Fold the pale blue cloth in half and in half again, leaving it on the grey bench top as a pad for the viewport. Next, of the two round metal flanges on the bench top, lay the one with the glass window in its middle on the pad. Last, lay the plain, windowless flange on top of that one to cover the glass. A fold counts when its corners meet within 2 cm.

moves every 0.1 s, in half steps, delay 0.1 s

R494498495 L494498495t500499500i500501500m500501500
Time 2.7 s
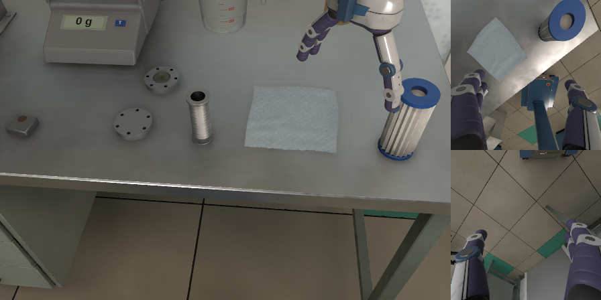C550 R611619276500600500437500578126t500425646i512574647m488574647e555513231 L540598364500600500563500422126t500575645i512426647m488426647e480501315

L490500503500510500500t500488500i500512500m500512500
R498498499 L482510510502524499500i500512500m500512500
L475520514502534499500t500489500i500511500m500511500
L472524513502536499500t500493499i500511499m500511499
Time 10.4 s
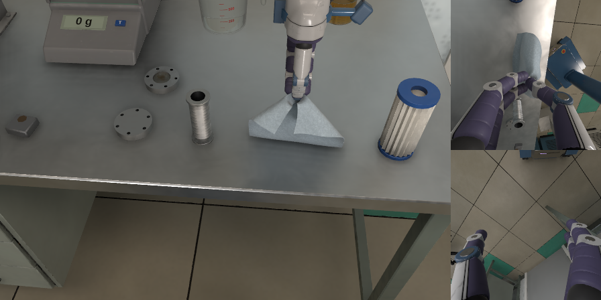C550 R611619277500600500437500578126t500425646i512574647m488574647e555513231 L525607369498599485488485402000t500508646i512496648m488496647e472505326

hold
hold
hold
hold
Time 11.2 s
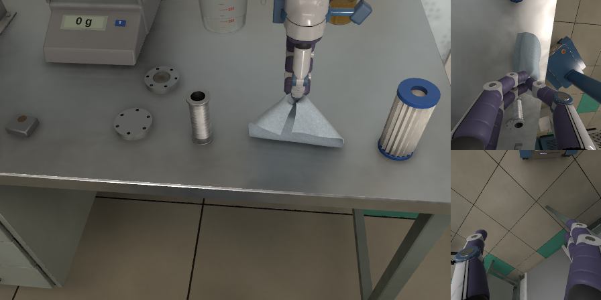C550 R611619277500600500437500578126t500425646i512574647m488574647e555513231 L524607369498599485488485402000t500508646i512496648m488496647e472505326

hold
hold
L497498503516500499500
L497500509532500496500
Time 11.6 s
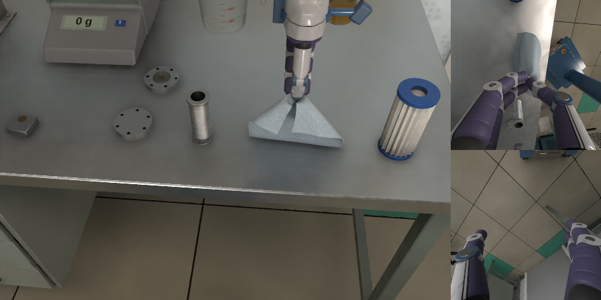C550 R611619277500600500437500578126t500425646i512574647m488574647e555513231 L525607369499599486488486402000t500508646i512496648m488496647e472505326

L498500507538500495500
L497504503538500495500
L495512489534500496500
L493520471529500498500
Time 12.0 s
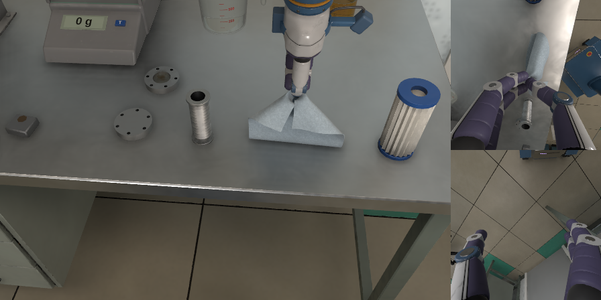C550 R611619277500600500437500578126t500425646i512574647m488574647e555513231 L525609372502599513488513402000t500508646i512496648m488496647e472498321

L491526457525500499500
L491528449522500497500
L489528445520500498500
L489526449518500499500
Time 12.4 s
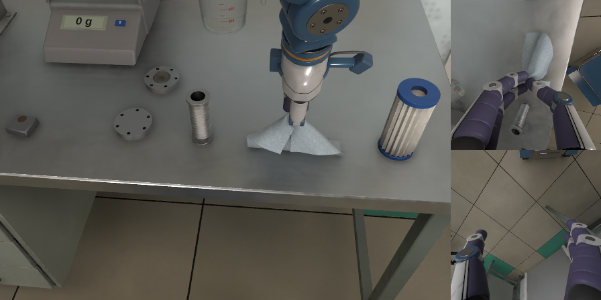C550 R611619277500600500437500578126t500425646i512574647m488574647e555513231 L524614363504595530488530405000t500508646i512496648m488496647e477494311

L490516467512500498500
hold
hold
hold
